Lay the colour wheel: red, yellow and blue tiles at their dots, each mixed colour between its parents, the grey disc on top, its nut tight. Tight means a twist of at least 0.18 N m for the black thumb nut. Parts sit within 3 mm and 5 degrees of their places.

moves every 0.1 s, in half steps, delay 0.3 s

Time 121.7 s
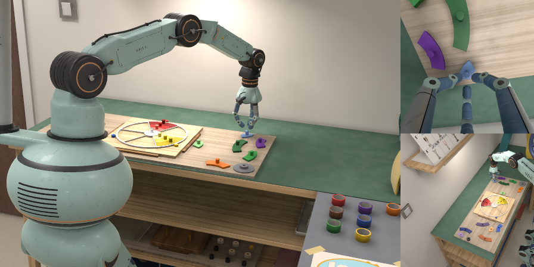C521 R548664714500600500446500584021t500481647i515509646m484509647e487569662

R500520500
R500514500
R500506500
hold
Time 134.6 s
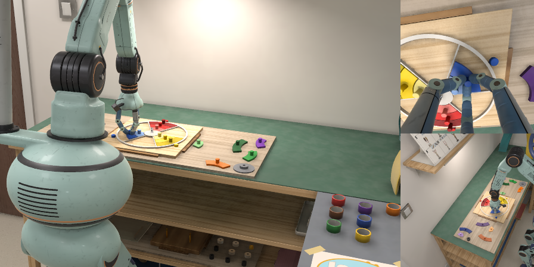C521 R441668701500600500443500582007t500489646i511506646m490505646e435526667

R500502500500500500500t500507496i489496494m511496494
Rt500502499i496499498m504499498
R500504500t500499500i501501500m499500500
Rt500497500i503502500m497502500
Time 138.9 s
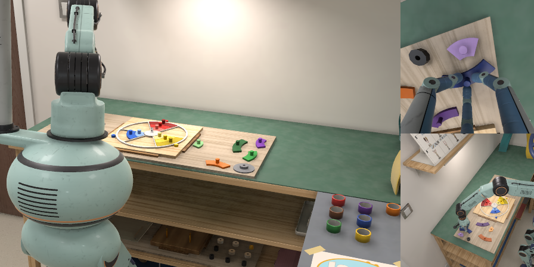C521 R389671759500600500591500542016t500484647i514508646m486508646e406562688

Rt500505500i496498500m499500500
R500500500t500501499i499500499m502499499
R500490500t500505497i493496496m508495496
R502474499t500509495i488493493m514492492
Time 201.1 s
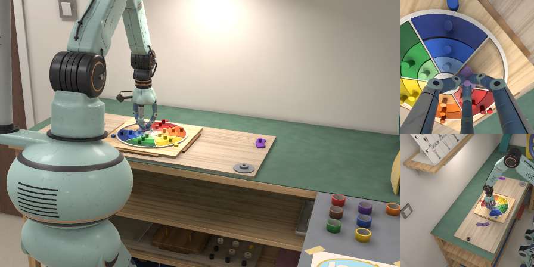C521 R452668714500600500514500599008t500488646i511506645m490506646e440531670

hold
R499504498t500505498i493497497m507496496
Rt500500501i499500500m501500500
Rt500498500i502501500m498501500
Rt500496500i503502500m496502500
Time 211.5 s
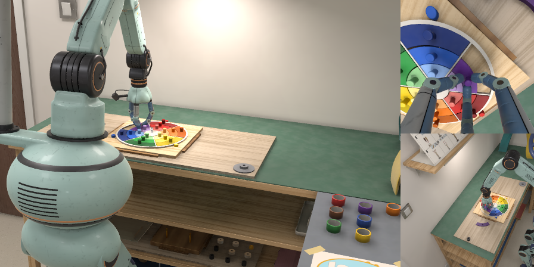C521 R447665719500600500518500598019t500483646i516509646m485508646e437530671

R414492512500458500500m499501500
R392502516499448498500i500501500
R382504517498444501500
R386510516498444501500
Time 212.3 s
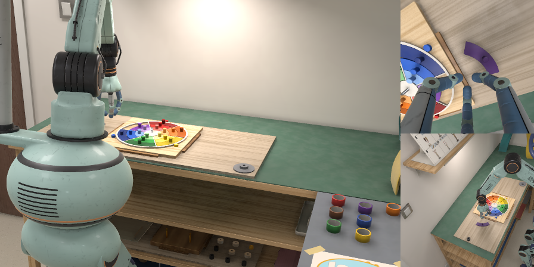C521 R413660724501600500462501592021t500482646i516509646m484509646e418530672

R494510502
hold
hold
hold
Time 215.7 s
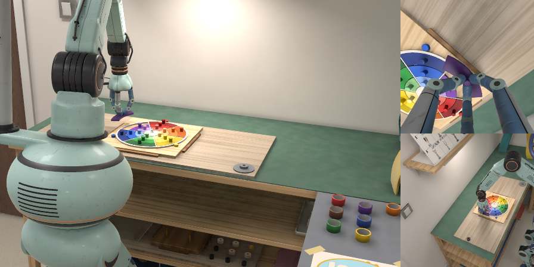C521 R433658725499600500520500598007t500488646i511506646m491505646e431528670

R512522499
R503524500
R500518503
R498514501
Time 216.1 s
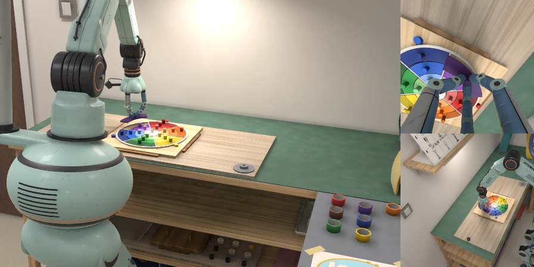C521 R441661725500600500541500591007t500488646i511506646m491505646e434531672

hold
R500502500
hold
hold
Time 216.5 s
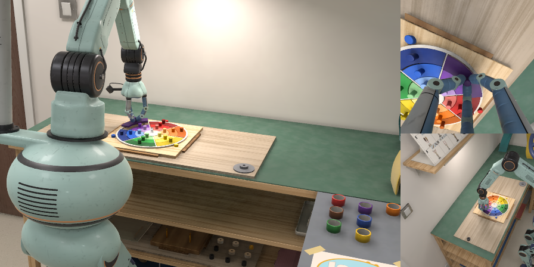C521 R441665726500600500541500591007t500488646i511506646m491505646e434533674

R502504499
R503508498
R500510497
R499512498i487491492m512493493
R500510500
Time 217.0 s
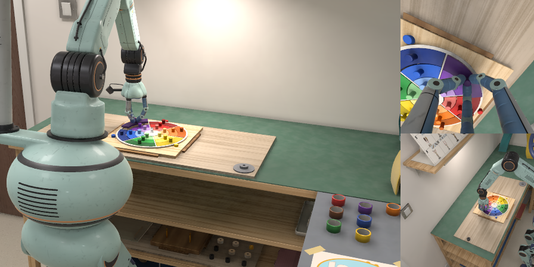C521 R442666726500600500541500591007t500488646i511506646m491505646e434534674

R500506500
R500504500
hold
hold
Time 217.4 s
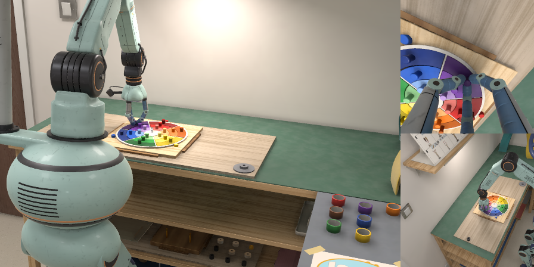C521 R442668725500600500541500591007t500488646i511506646m491505646e434535675

Rt500505498i493496497m506496497
R500502500t500500499i499500500m501500500
Rt500498500i502501500m498501500
R500504500t500496500i504502500m496502500
hold
R500500500
R500482500t500497501m498502501
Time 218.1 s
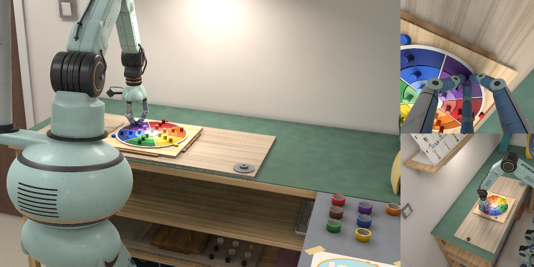C521 R442668725500600500541500591010t500486646i512507646m489506646e434535675

R500464500
R500456500m498501500
R500458500i501501500m498501500
R500474500t500499501i501501501
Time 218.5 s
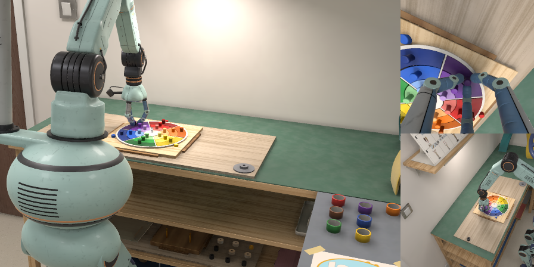C521 R442665725500600501541499591016t500483646i515508646m487508646e434532673

hold
Rt500499500
Rm499501501
Rt500499500
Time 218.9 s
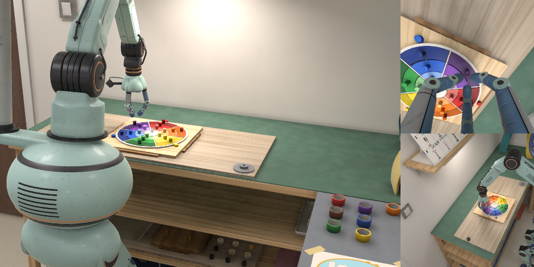C521 R442659725500600500541500591020t500482647i516509647m485509646e434529670

Rt500491503i508505503m491505503
Rt500471507i526515506m474515506
Rt500455504i543525503m457525503
Rt500449497i545526497m455526497
Rt500466494i531518494m469518494
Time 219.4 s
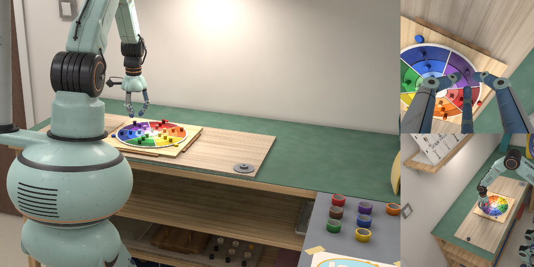C521 R442659725500600500541500591043t500470651i525514650m475515650e434529670

Rt500481495
Rt500493497
hold
R502500499t500506499i496498499m504497499
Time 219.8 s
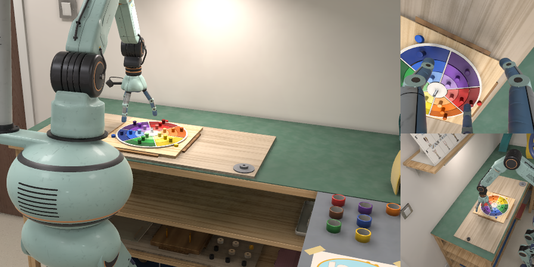C521 R442659725500600500541500591142t500420648i569540648m431540648e434529670

R510500493t500514500i490495499m510494499
R522498483t500513500i491495499
R542498466t500510500i491495500m509495500
R561500449t500506500i490494500m510494500
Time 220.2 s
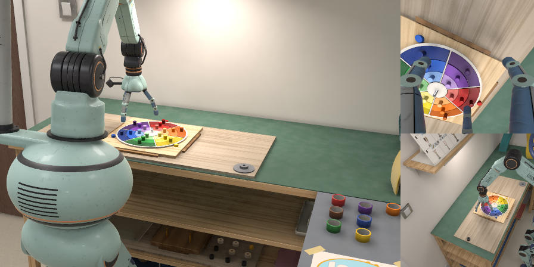C521 R442659725500600500541500591134t500424647i565538647m435537647e434529670

R577500436t500505500i490494500m511494500
R587500429t500505500i490494500m510494500
R590500427t500506500i490494500m510494500
R590498427t500507500i490494500m510494500
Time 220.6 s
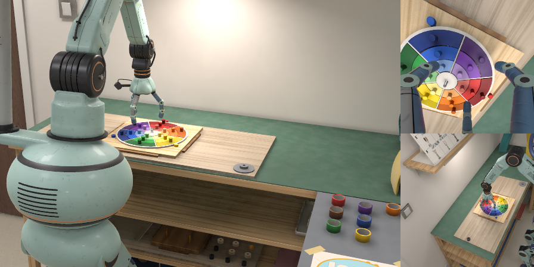C521 R457658712500600501541499591105t500437647i551530647m449529647e441525665

R590500424t500508500i490494498m510494498
R589502422t500509500i490494494m510494494
R590502424t500509500i490494490m510494490
R589500425t500508500i489494488m511494488
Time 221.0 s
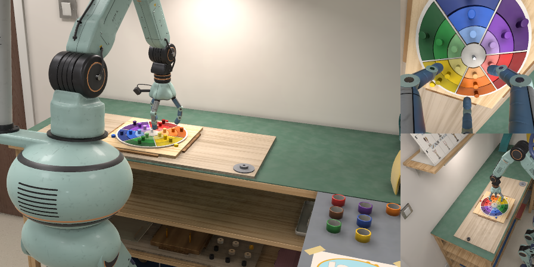C521 R475658698500600501541499591083t500444647i540523646m460523646e451522658

R589500425t500512494i490494492m510495492
R589502425t500512490i497498496m503498496
R590506427t500512488i498499499m503498499
R590510427t500511491i498499499
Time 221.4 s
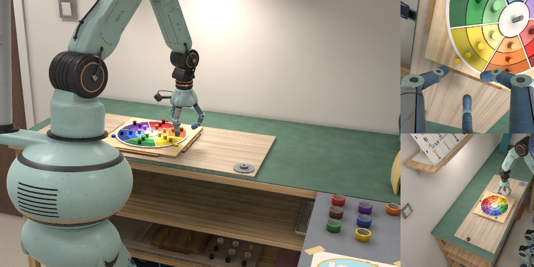C521 R494659681500600501541499591054t500456645i527515634m473515634e461521650

R592514426t500506500i497498499m503498499
R592516426t500499503i493496497m506497497
R590514427t500496501i499500500m501500500
R587512429t500501496i501501501m499501501
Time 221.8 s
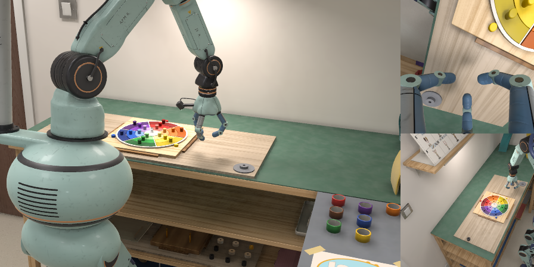C521 R517661662499600501541499591039t500471635i523513632m477513632e473524643

R581514434t500503496
R568516444499498498500t500504498
R545518461
R526520475t500502500
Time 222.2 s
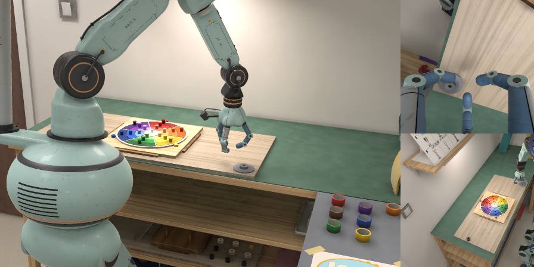C521 R533664648499600501541499591039t500470633i523513632m478513632e485530634

R513514490
R505508496
R500504500
hold
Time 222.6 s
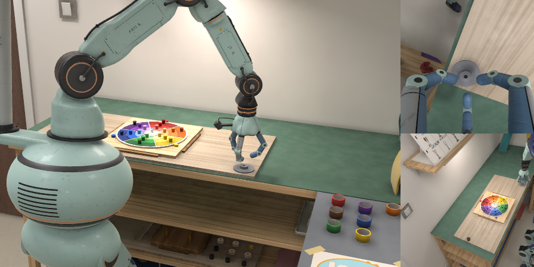C521 R540667641500600500540500592037t500473633i523514633m477513633e490534631

hold
hold
R499512498
R498522497
R499528498
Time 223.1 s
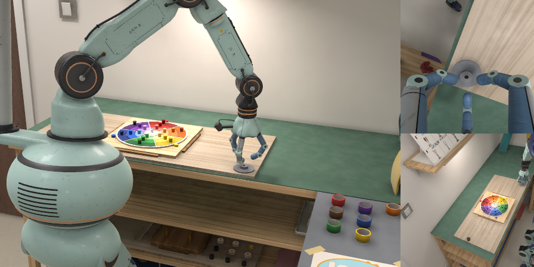C521 R540668641500600500540500592037t500473633i523514633m477513633e490535631

R500526500
R500520500
R500512500
R500506500
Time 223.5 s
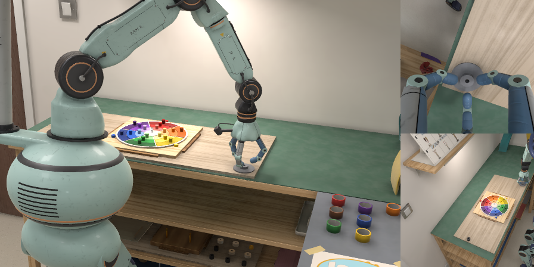C521 R540673641500600500540500592037t500473633i523514633m477513633e493538632

hold
hold
R499502498t500505500i496497500m504497500
hold
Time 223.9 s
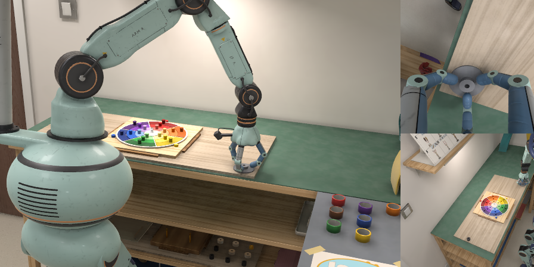C521 R540675641500600500540500592037t500473633i523514633m477513633e493540632

R500502500t500504500i496497500m504497500
Rt500503500i496498500m505498500
Rt500503500i496498500m505498500
Rt500503500i496498500m505498500
Rt500499499i498499499m501499499
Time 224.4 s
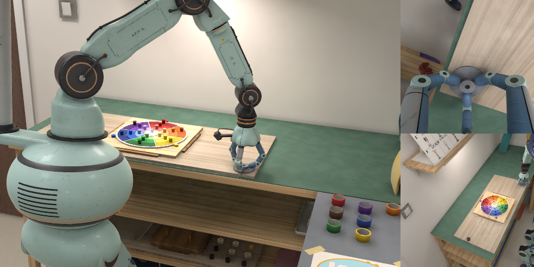C521 R540675641500600500540500592027t500478633i519511633m481511633e493540632

R500500500t500501498i496498497m504498497
R500492500t500504497i493496495m507496495
R500480500
R500470500
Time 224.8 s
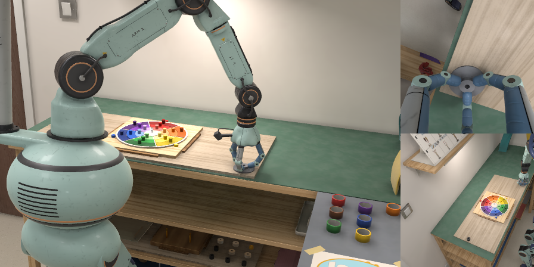C521 R540675641500600500540500592024t500479632i517509633m483509633e493540632

R498464501
R490458507498496501500
R480456517498488501500
R460470533500474500500
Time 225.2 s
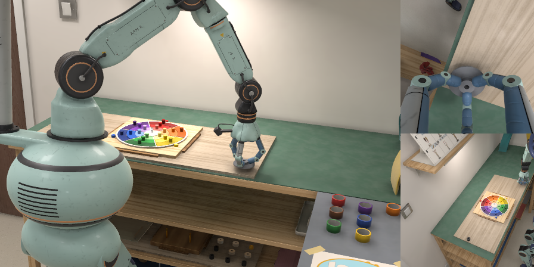C521 R539668641500600500540500592022t500480632i517509632m484509632e491535632

R437486550500462500500
R420498560500456500500
R412500566500450500500
R408500570500446500500
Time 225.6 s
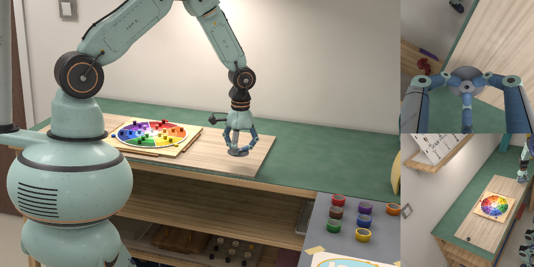C521 R531663648500600500522500597022t500480632i517509632m484509632e483529635

R409500569500446503500
R409500569500446503500
R408500570501446502500
R410500570501446502500
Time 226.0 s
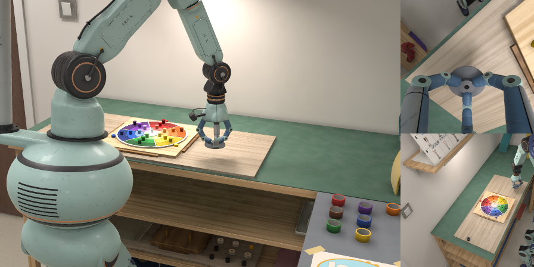C521 R509663665500600499478501597022t500480632i517509632m484509632e473525644

R410500570501446502500
R409498572501446502500
R408498570500446500500
R409498572501448502500
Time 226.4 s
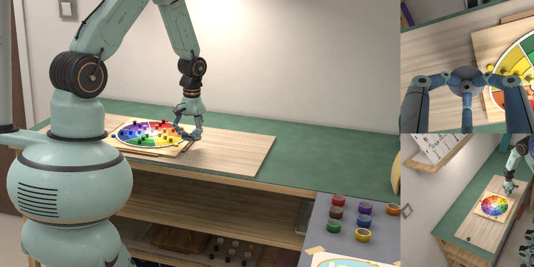C521 R491663679500600500444501583022t500480632i517509632m484509632e462523652

R410498573501448502500
R417500566501452502500
R431502555501458502500
R452500539501470502500
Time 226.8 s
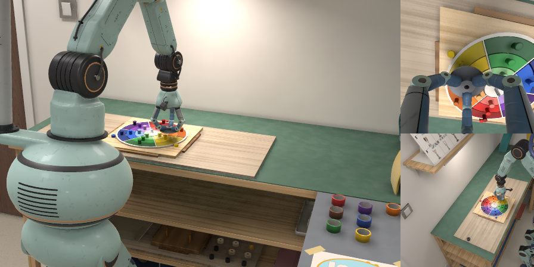C521 R471662696501600500416501554022t500480632i517509632m484509632e450523660

R471502522501484502500
R487506510501494502500
R498510504
R500508500
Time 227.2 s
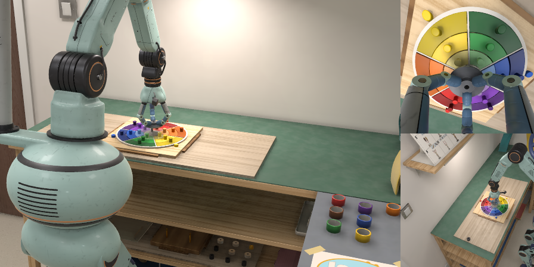C521 R460663705500600500405500533022t500480632i516509632m484509632e444525664

R500504500500500500500
R500502500
Ri494498497m507496496
hold
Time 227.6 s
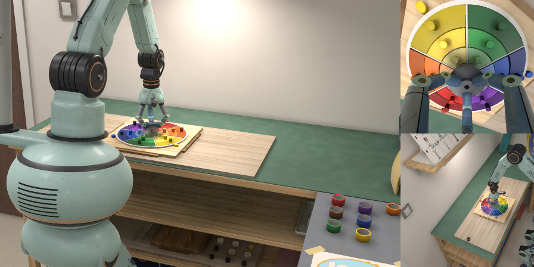C521 R460664705500600500405500532022t500480632i516509632m484509632e444526665

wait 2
R499504498
R499508498
R500510500
R500510500
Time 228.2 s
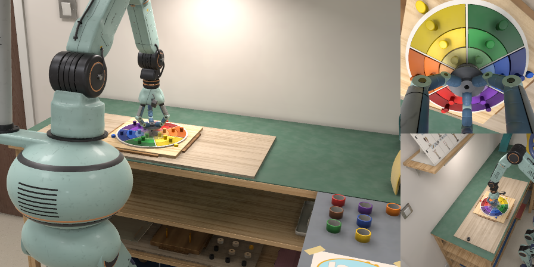C521 R460665705500600500405500532022t500480632i516509632m484509632e444526665

R500510500
R500512500
R500512500
R500510500
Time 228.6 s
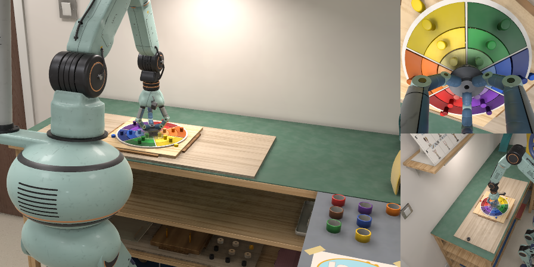C521 R460667705500600500405500532022t500480632i516509632m484509632e445528666

R500510500
R500512500
R500510500
hold
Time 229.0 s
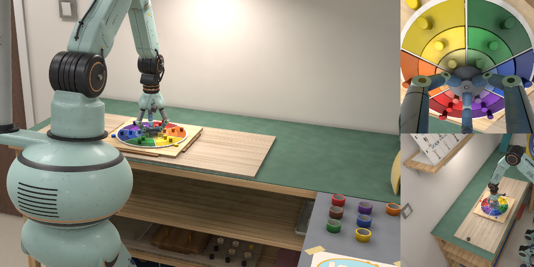C521 R460669705500600500405500532022t500480632i516509632m484509632e445530668

hold
R500502500t500502499i495499498m504497497
Rt500501499i499500499m501499499
R500502500t500499500i501501500m499501500
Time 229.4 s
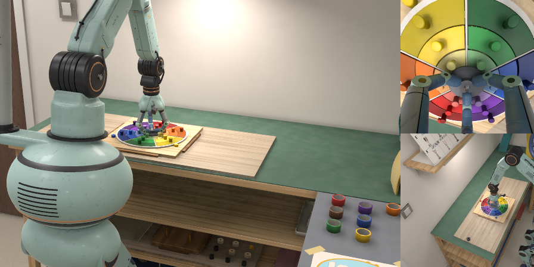C521 R460671705500600500405500532023t500479632i517509632m483509632e446530668

Rt500496500i503502500m497502500
Rt500494500i505503500m495503500
R500498500t500493502i507504501m493504501
R500478500t500494501i507505501m493504501
R500454500t500498501i503503501m497502501
R500444497t500501499i500501500
R502448499t500502500m501500500
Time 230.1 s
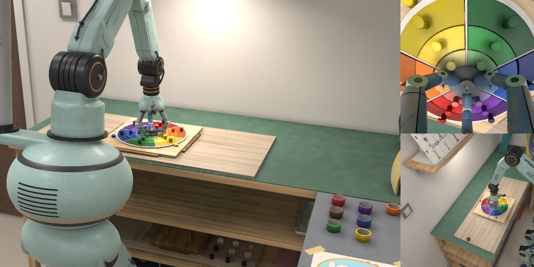C521 R460669705500600500405500532038t500472633i524513632m477513632e445529667

R500468500
hold
hold
R501500502
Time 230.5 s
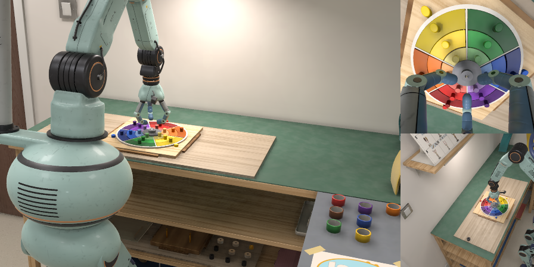C521 R460659705500600501405500532039t500473632i524514632m476514633e443522661

hold
Rt500494506i505503506m495503506
Rt500478513i520511514m480512514
Rt500464514i532518515m468518515
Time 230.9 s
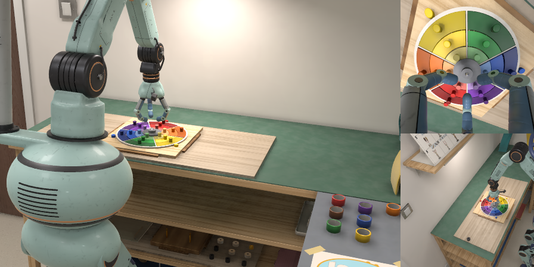C521 R460659705500600500405500532039t500473633i524514632m476514633e443522662

Rt500457508i536521508m464521508
Rt500469501
Rt500482498i516509498m484509498
hold
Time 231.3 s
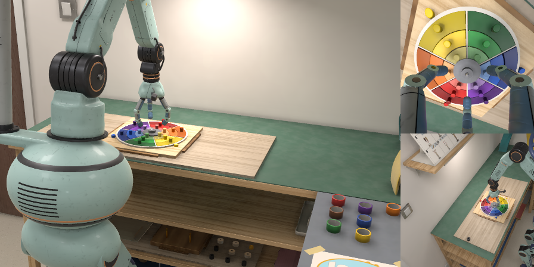C521 R460659705500600500405500532111t500436649i555532649m445532649e443522662

Rt500497499
R497500500t500505500i496498499m504498499
R488500504t500515500i490494500m510494500
R474500512i491495499m509495499
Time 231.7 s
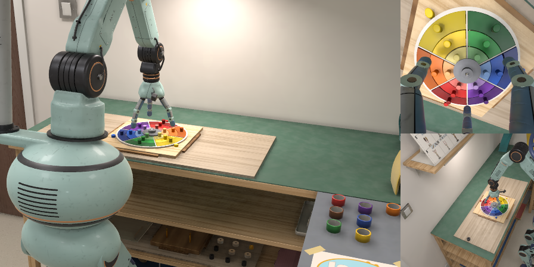C521 R460659705500600500405500532142t500418647i571541647m430541647e443522662

R453500523500498500500t500509499i491495499m509495499
R430500533t500504499i491495499m509495499
R410500540500498500500t500503500i489494500m510494500
R399500546t500505500i489494500m511494500
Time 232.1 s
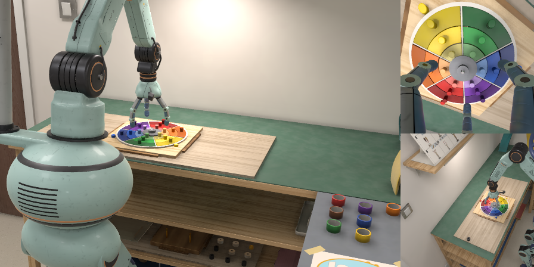C521 R454659708500600500405500531119t500433647i559534647m441534647e440523663

R397500550500498500500t500507500i489493500m511494500
R397502550t500508500i489494500m511494500
R395502550501498502500t500508500i489494500m510494500
R396500551501498502500t500508500i489494500m510494500
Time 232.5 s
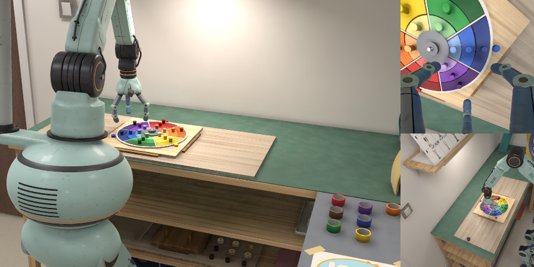C521 R433659718501600500405501530095t500440647i546527646m454527646e429525668

R397500550t500509500i490494500m510494500
R397502550500498503500t500509500i490494500m510494500
R396504551t500512500i491495500m510494500
R397506550501498502500t500512500i496498500m504498500
